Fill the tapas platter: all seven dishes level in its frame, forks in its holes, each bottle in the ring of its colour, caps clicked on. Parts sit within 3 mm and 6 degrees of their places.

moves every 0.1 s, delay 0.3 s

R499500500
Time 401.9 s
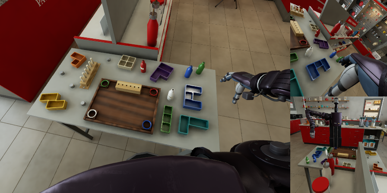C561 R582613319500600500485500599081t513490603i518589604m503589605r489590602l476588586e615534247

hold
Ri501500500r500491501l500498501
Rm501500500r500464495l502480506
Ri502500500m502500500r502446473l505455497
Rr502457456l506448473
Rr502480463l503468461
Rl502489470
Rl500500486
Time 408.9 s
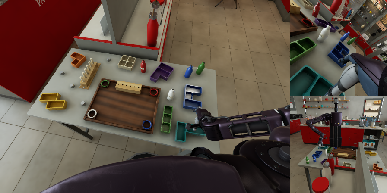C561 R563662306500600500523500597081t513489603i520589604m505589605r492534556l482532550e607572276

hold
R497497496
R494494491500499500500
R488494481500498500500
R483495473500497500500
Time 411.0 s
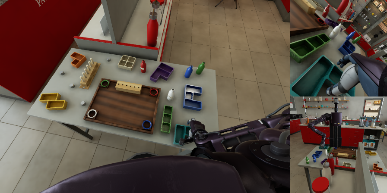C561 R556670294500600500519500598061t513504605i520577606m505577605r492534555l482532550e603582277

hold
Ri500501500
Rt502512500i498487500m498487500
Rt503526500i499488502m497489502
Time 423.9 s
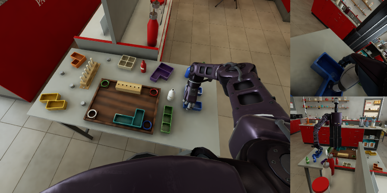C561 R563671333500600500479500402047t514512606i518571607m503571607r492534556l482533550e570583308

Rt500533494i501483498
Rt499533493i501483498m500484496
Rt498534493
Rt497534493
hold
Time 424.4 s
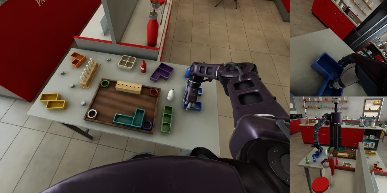C561 R563671333500600501478501402045t514513607i521570607m502570606r492534556l482533550e570583309

hold
R499492499
R498481499499500500500
R492464499499503500500e521470502
R483451499500509500500e525461502
R465443498500519500500e525459499
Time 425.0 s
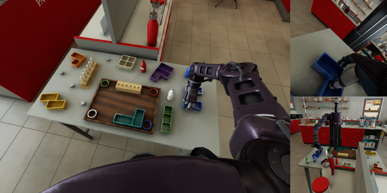C561 R563669333500600501478501402045t512512607i521570607m502570606r492534556l482533550e572580308

R448444497500529500500e520464498
R436457496500536500500e513475497
R431472496500539500500e505485500
R430486496500540501500e498494503
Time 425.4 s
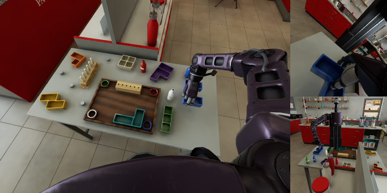C561 R554652333500600501463501407045t509513607i522569607m502571606r492534556l482533550e581565308

R430494497500539501500e492497506
R429498497500540501500e486496509
R430499496501539501500e478492514
R430501496501540500500
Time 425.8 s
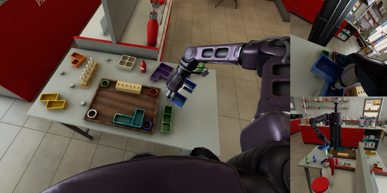C561 R532642332501600501427501432045t508513607i522569607m502571606r492534556l482533550e582561309

R432503496501538500500
R448507497500529501500
R467509497500518502500
R480512498500511501500
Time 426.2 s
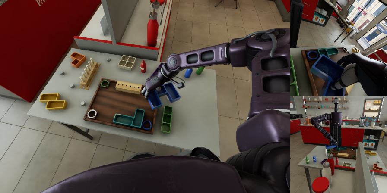C561 R506643331502600500403502477045t508513607i522569607m502571606r492534556l482533550e573559314

R484512498501509500500
R484512499501509500500
R483513499501509499500e475505503
R486514499501508499500e486515501
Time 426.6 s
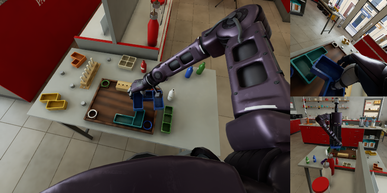C561 R491648330500600499400500508045t508513607i522569607m502571606r492534556l482533550e552551321

R490515498501506499500e491516500
R495511499e494513500
Re496505500
hold
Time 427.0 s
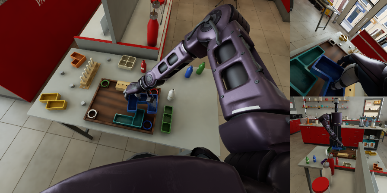C561 R486652330500600500402501518045t508513607i522569607m502571606r492534556l482533550e546553322

hold
hold
R499501498498503499500
R498503498496505498500
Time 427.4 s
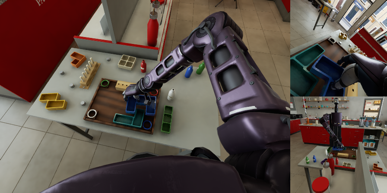C561 R485655330500600500402500520045t508513607i523569607m502571606r492534556l482533550e544557322

R498506498494507498500
R498507498494507499500
R499508498495506499500
R499508498
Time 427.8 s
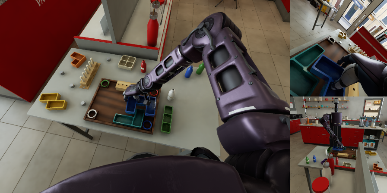C561 R484656330501600497403502524045t508513607i523569607m502571606r492534556l482533550e543557322

R499507498
R499506499
hold
R499501498
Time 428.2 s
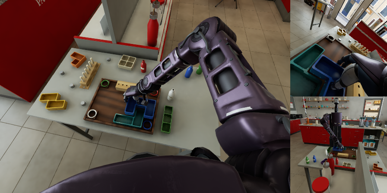C561 R484659329502600491405504530045t508513607i523569607m502571606r492534556l482533550e542559322

hold
hold
hold
R500502499
R500507499
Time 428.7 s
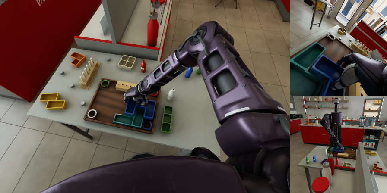C561 R484661329502600491405504530045t508513607i523569607m502571606r492534556l482533550e542561321

R500511499
R500513498500501500500
R499510498
R499505498
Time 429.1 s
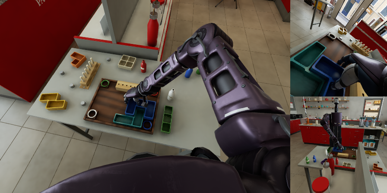C561 R484663329502600491405504530045t508513607i523569607m502571606r492534556l482533550e542563321

R499501499
hold
hold
Rt501517499i499492500m500491499
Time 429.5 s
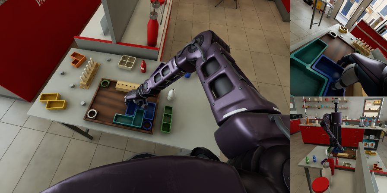C561 R484667329501600491405504531045t508513607i523569607m502571606r492534556l482533550e542567320

Rt501500500i500499500m500499500
Rt500498500i500502500m500502500
Rt500497500i500504500m500504500
Rt501492499i500510500m500512499
R499500499t503486498i499512499m502515499
Rt504485498i498510499m502510499
Rt504491499m502503500
Rt502496499i498502499
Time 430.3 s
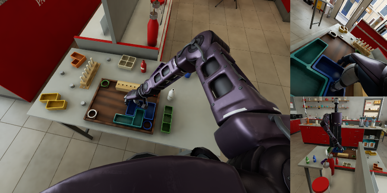C561 R485667329501600491405504531060t508506606i523577607m502580606r492534556l482533550e542567321

Rt501499500m501499500
Rt501499500
Ri500503499
hold
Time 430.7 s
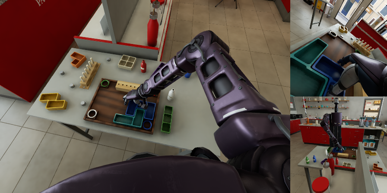C561 R485667329501600491405504531078t512494604i520584606m504586606r492534556l482533550e542567321

R499499499
R499492499
R501483499
R508468502501500500500
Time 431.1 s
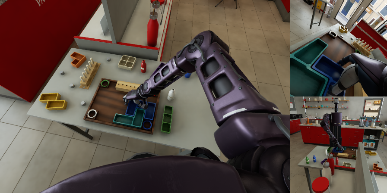C561 R485667329501600491405504531078t513493604i520583606m505586605r492534556l482533550e542567321

R519456506501501501500
R527456508500501502500
R520474505
hold
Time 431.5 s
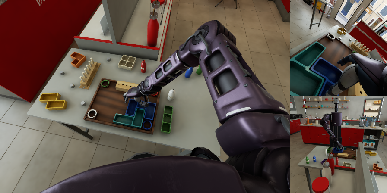C561 R487659330501600492405504531079t513493604i520583606m505586605r492534556l482533550e543561322

R500499500500500500500
hold
hold
hold
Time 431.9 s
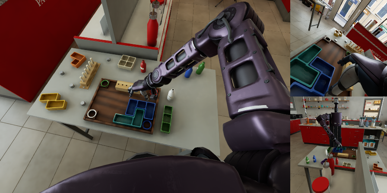C561 R493650332499600492405502532079t513493604i520583606m505586605r492534556l482533550e552551321

hold
R497499499499499502500
R494497499498499504500
R492494501498498507500
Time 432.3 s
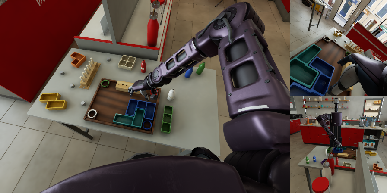C561 R493650332499600492405502532079t513493604i520583606m505586605r492534556l482533550e552551321

R494491504497498510500
R499488510498498511500
R509486517499499511500
R522486524501500510500e545528478
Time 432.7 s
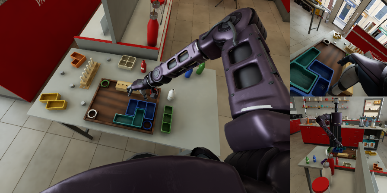C561 R491648332493599490405496530079t513493604i520583606m505586605r492534556l482533550e556554321

R539487529503501508500e549529472
R559489533504503504500e550525467
R577490532505505499500e549518464
R589492527505506495500e545511463
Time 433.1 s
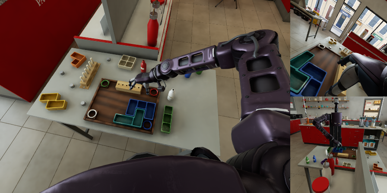C561 R498643341479597489406482529079t513493604i520583606m505586605r492534556l482533550e574565313

R597493521505507491500e542506461
R597492513504507489500e536501463
R593491506502507488500e530498467
R580489501501506489500e524494471
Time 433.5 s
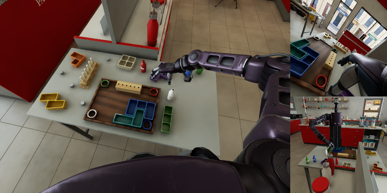C561 R525640352481598496407483534079t513493604i520583606m505586605r492534556l482533550e588570302

R563490498500505491500e517495478
R542493497500503493500
R521496498500502496500
R506498499
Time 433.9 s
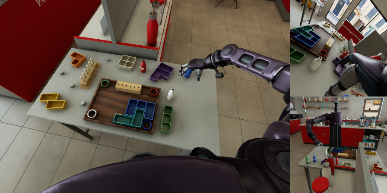C561 R563636354496600500409497542079t513493604i520583606m505586605r492534556l482533550e602569287

hold
hold
hold
hold
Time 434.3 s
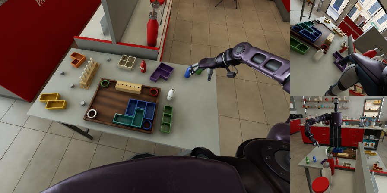C561 R569635354500600500410500544079t513493604i520583606m505586605r492534556l482533550e603568285

hold
hold
R498499499
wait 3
B502502501
B506507502
B513515505
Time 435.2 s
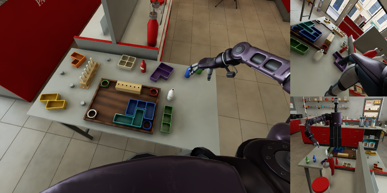C561 R569635354500600500410500544079t513493604i520583606m505586605r492534556l482533550e603568285

B520523508
B527530510
B533537512
B539543514
